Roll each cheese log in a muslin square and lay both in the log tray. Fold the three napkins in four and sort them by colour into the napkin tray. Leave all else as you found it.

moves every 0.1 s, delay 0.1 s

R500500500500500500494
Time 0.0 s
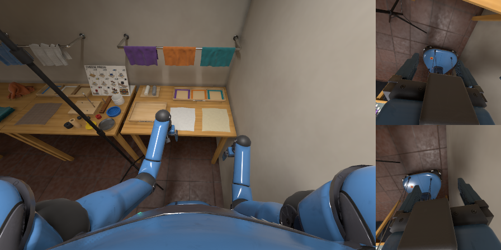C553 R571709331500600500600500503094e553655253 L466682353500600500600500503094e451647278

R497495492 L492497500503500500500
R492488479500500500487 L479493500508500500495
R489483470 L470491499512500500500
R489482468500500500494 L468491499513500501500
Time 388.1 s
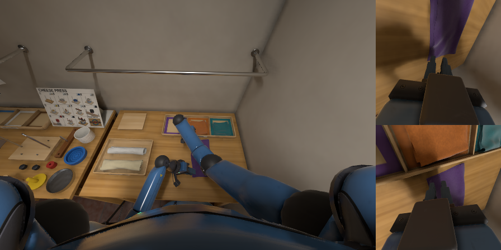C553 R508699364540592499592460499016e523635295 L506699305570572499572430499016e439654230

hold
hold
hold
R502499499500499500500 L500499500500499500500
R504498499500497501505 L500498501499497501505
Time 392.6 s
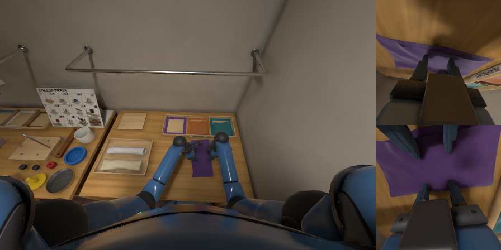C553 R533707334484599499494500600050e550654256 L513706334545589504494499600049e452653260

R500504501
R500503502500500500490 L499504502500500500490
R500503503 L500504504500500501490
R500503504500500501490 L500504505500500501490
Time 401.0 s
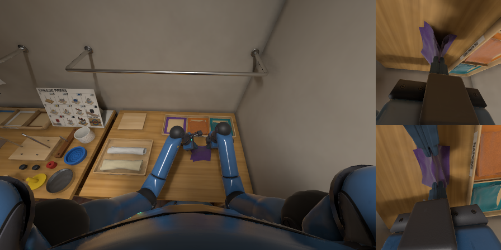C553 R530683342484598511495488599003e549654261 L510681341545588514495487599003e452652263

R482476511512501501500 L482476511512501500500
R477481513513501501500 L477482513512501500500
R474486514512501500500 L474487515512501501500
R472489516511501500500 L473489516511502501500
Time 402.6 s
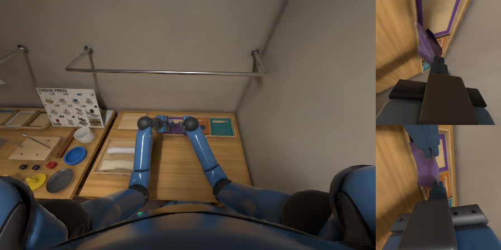C553 R491667378486577562501438578003e534648276 L472666378547569555502437578003e443650271

R491500531504501500500 L489499533504501500500
R492500532504500500500 L491500533504501500500
R493500533504500500500 L492500533504500500500
R495500533504501500500 L494500532504500500500
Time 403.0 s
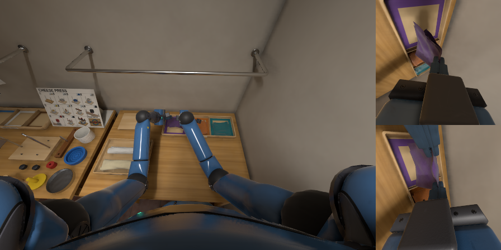C553 R487667390486574566502434575003e531644283 L467666390548566558503433574003e442647279

R496500533505501500500 L495500532505500500500
R497501533506500500500 L496501533506500500500
R499504533506500500500 L498503533506500500500
R501507531507500500500 L499506531507499500500
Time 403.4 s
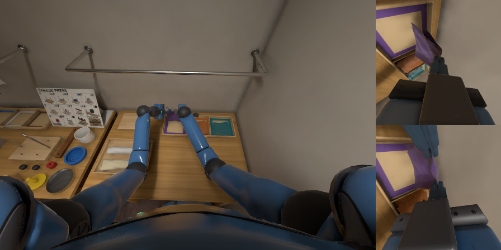C553 R484668406487568572502428569003e527637294 L465667407548561563503427568003e441640292

R502509527507500500500 L500508526507499500500
R503509521505500500500 L501509520505500500500
R503506514504500500500 L501506514504500500500
R502503507 L501503508
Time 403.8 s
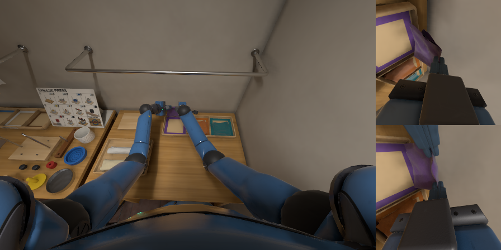C553 R485672417487562577502422563003e526633299 L465671418548556568503422562003e441636298

R501501503 L501501503
L500500500501500500500
hold
hold
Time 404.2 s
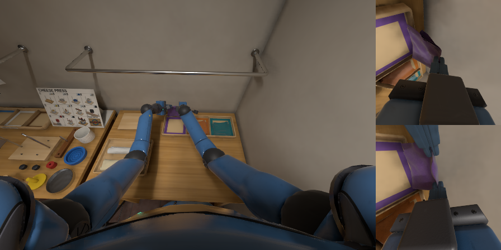C553 R485672419487561578502422562003e526632300 L465671419548554569502421561003e441635299

hold
R500499500501500500500
L501499500
hold
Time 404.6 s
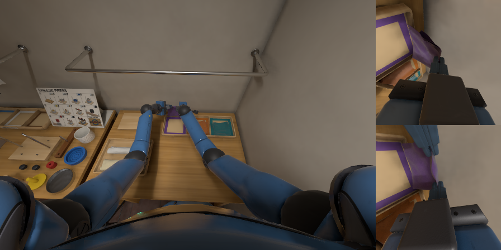C553 R485672419487561578502421562003e526632300 L465671419548554569502421561003e441635299

L501500500
R500500499
hold
hold
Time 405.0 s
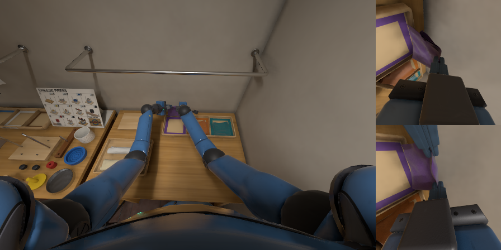C553 R485672419487561578502421561003e526632300 L466671419548554569502421561003e441635299

L500499499
hold
R500500500 L500500500
R500502500 L500502500
R500505500 L500506500
R500510500 L500511499
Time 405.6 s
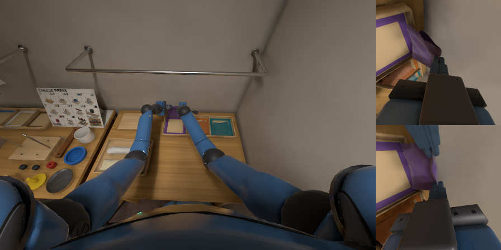C553 R485674419487561578502421561003e526632300 L466673419548554569502421561003e441635299

R500514498 L500513497
R500515492499500500500 L500514492
R500514485 L500513486499500500500
R499508479498500500500 L499509480498500500500
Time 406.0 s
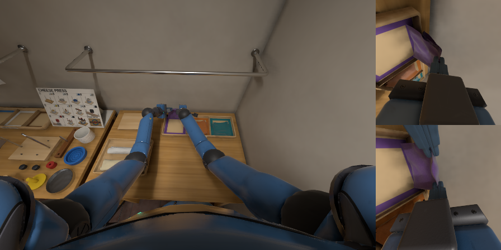C553 R485679416487562578502422562003e526633299 L466678417548554569502421561003e441636298

R499504475497500500500 L499504476497500500500
R499503475497500500500 L499503475497500500500
R499504476497500500500 L499504475497500500500
R499506476496500500500 L499506475496500500500
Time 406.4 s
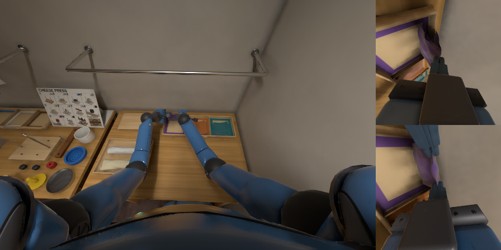C553 R485682406487565575502424565003e528639292 L465681407548557566502423564003e441642290

R499508476496500500500 L499508476495500500500
R499510476495500500500 L500510477495500500500
R499513478494500500500 L500512478495500500500
R499516481494500500500 L499516481494500500500
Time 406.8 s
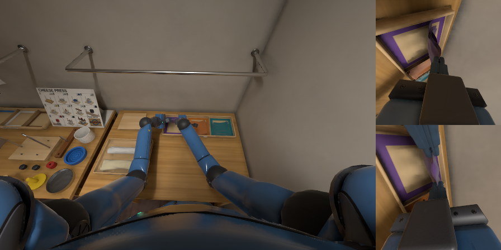C553 R484686395487571570502430571003e530644284 L465685395548563562502429570003e441647279

R500519483494500500500 L499519484494500500500
R499520485494500501500 L500521485493500500500
R499521487493500501500 L500521487493500501500
R500518489493500500500 L500518490493500501500
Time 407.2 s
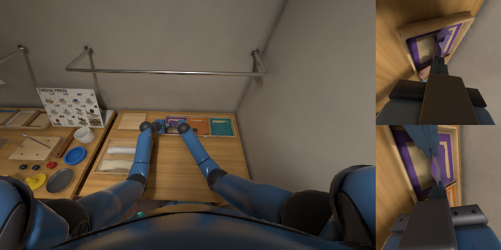C553 R484695388486577563503437578003e531645281 L464694389547569555503436577003e441648277

R500514492494500500500 L500515492494500500500
R500510495496500500500 L500509495496500500500
R500505498498500500500 L500505497
R500502499 L500502499499501500500
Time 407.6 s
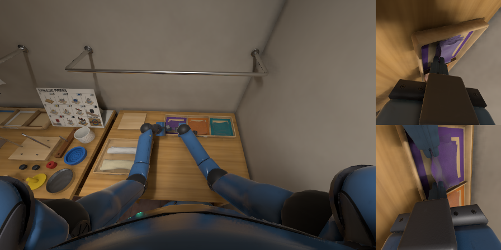C553 R484700385486581558503442582003e531645282 L464699386547572551503441581003e441648277

hold
hold
R500499500500500500514 L500499500500500500507
R500499499500500500507
hold
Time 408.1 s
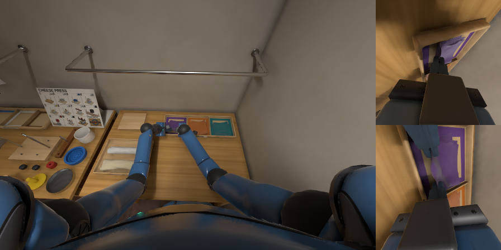C553 R484700385486581557503442582003e531645282 L464699386548572550503442581003e441648278

hold
R500500500
hold
R500500500500500500507 L500500500500500500508
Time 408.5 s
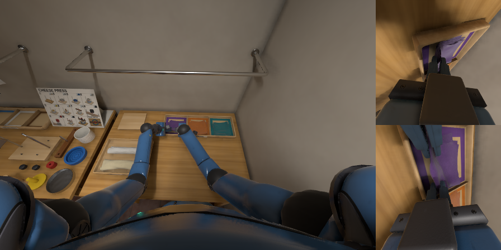C553 R484700385486581557503442582011e531645282 L464699386548572550503442581010e441648278

R501498502 L500498502
R501495505 L500496505
R501494504 L499495503
R501494499 L498495499
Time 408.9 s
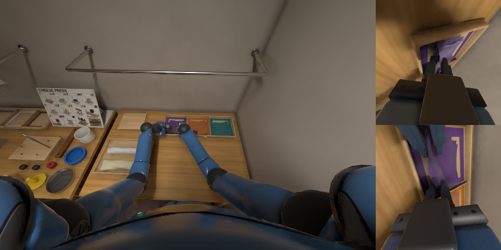C553 R484699386486581557503442582018e530644283 L464698387548572550503442581018e441647279

R501491494 L495492495
R501487491 L493488492
R502485490 L493486491
R503485490 L493486491
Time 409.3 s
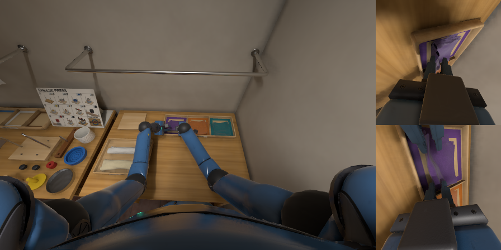C553 R485694384486581557503442582018e532646280 L462694385548572550503442581018e440649276

R503486491 L493487492
R502486492 L493487493
R502487493 L494489494
R502491495 L496491496
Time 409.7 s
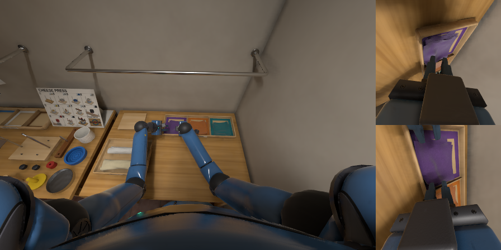C553 R485689380486581557503442582018e533647277 L459689382548572550503442581018e440649273

R501495497 L498495498
L499498499
hold
hold
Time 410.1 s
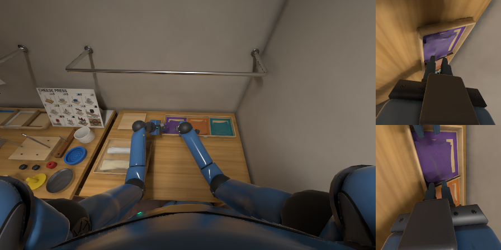C553 R486686379486581557503442582018e533648276 L458686381548572550503442581018e439650272

hold
hold
R501497497500500500506 L500496497500500500503
R502493494500500500511 L501492493500500500511
R504487488 L501487487
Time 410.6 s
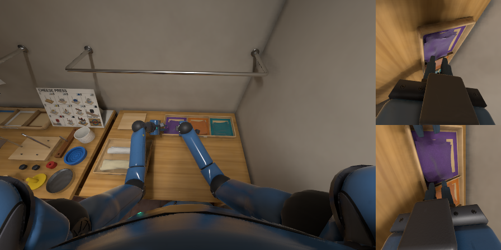C553 R486685378486581557503442582018e534648275 L458685379548572550503442581018e440650271

R507482481500500500522 L501482482500500500522
R510479476 L500478476
R512478473500500500511 L501477472500500500511
R514480471 L502478470
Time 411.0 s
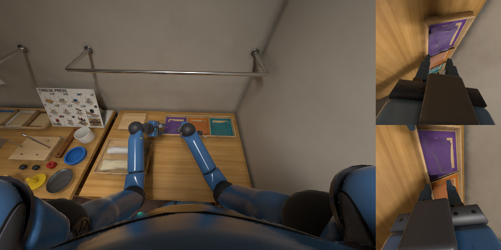C553 R490676368486581558503442582051e538651268 L458676370547572550503442581052e440653263

R516483470499500500511 L503481470500500500511
R517485470 L504484469
R518486470500500500511 L506485469500500500511
R520487469 L507486469
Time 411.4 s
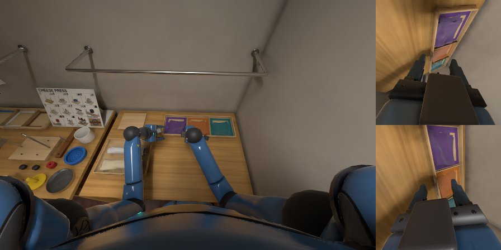C553 R498669355486581557503443582074e543654258 L460668356547572551503441581074e442654252

R522489469500500500510 L508487468499501499510
R522491470 L509489468
R522493470499500500507 L510490470500500500507
R521495473 L509493472
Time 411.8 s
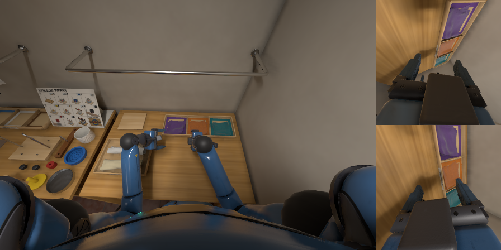C553 R507665341486581557503443582091e550655246 L463663342547572550503442581091e443655241

R519497478500500499503 L508495476500500500503
R513498485 L506498483
R508499491 L504499490
hold
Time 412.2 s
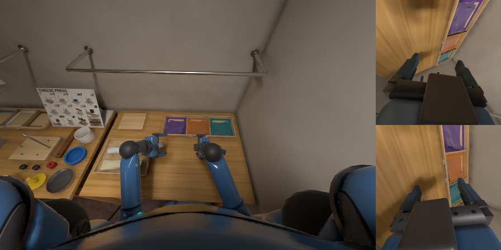C553 R513664334486581557502442582094e554655239 L466662334547572550503442581094e444655234

L500500500
R500500500
L500500500
hold
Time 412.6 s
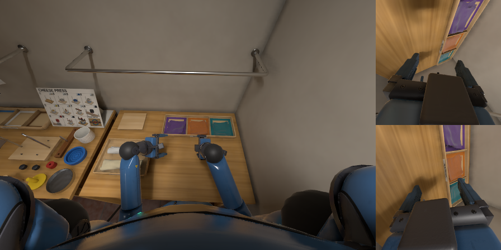C553 R514664333486581557502443582094e555655238 L466662334547572550503442581094e444655233

hold
hold
hold
hold
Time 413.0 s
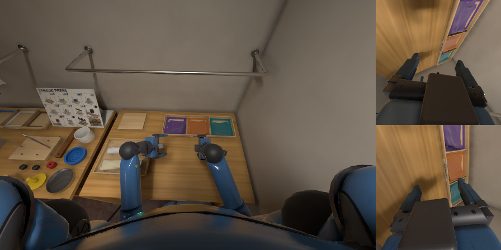C553 R514664334486581557502443582094e554655238 L466662334547572550503442581094e444655233

hold
hold
hold
hold
